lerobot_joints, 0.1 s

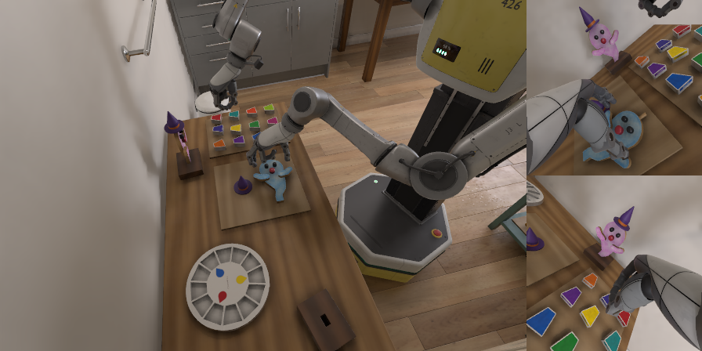R joints 96 81 -125 96 -111 24 -123, 619 -439 127, 0 0 -100, 100 -8 0, 0, tips 19 45 122, 20 56 124, 7 49 67, -12 47 60. L joints 54 2 -65 87 18 -80 61, 597 -196 66, 0 0 -100, -92 40 0, 89, tips 10 1 135, 26 -104 136, 6 -104 135, -11 -43 71. Torso joints 744. Camera 886 307 689, -29 -57 -77, -85 52 -7
{"right_j1.pos": 96.2, "right_j2.pos": 81.3, "right_j3.pos": -124.7, "right_j4.pos": 95.6, "right_j5.pos": -110.6, "right_j6.pos": 23.9, "right_j7.pos": -122.9, "right_grip.pos": 0, "right_thumb_x.pos": 18.7, "right_thumb_y.pos": 44.7, "right_thumb_z.pos": 122.2, "right_index_x.pos": 20.3, "right_index_y.pos": 55.8, "right_index_z.pos": 123.7, "right_middle_x.pos": 7.2, "right_middle_y.pos": 48.5, "right_middle_z.pos": 67.3, "right_ring_x.pos": -11.5, "right_ring_y.pos": 46.8, "right_ring_z.pos": 60.2, "left_j1.pos": 53.5, "left_j2.pos": 2.3, "left_j3.pos": -65.5, "left_j4.pos": 86.6, "left_j5.pos": 17.8, "left_j6.pos": -80.2, "left_j7.pos": 60.7, "left_grip.pos": 86, "left_thumb_x.pos": 10.1, "left_thumb_y.pos": 0.8, "left_thumb_z.pos": 134.6, "left_index_x.pos": 25.7, "left_index_y.pos": -104.0, "left_index_z.pos": 135.8, "left_middle_x.pos": 6.4, "left_middle_y.pos": -104.5, "left_middle_z.pos": 135.3, "left_ring_x.pos": -11.0, "left_ring_y.pos": -43.2, "left_ring_z.pos": 71.2, "t1.pos": 744.3}

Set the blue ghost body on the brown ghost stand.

{"right_j1.pos": 96.2, "right_j2.pos": 81.3, "right_j3.pos": -124.7, "right_j4.pos": 95.6, "right_j5.pos": -110.6, "right_j6.pos": 23.9, "right_j7.pos": -122.9, "right_grip.pos": 0, "right_thumb_x.pos": 19.6, "right_thumb_y.pos": 51.9, "right_thumb_z.pos": 119.5, "right_index_x.pos": 21.4, "right_index_y.pos": 47.8, "right_index_z.pos": 119.1, "right_middle_x.pos": 7.2, "right_middle_y.pos": 48.6, "right_middle_z.pos": 67.2, "right_ring_x.pos": -11.6, "right_ring_y.pos": 46.8, "right_ring_z.pos": 60.2, "left_j1.pos": 52.8, "left_j2.pos": 2.3, "left_j3.pos": -66.1, "left_j4.pos": 85.7, "left_j5.pos": 17.3, "left_j6.pos": -78.8, "left_j7.pos": 60.5, "left_grip.pos": 88, "left_thumb_x.pos": 10.3, "left_thumb_y.pos": 2.7, "left_thumb_z.pos": 133.7, "left_index_x.pos": 25.7, "left_index_y.pos": -104.1, "left_index_z.pos": 135.9, "left_middle_x.pos": 6.4, "left_middle_y.pos": -105.2, "left_middle_z.pos": 135.3, "left_ring_x.pos": -11.0, "left_ring_y.pos": -42.8, "left_ring_z.pos": 71.5, "t1.pos": 744.3}
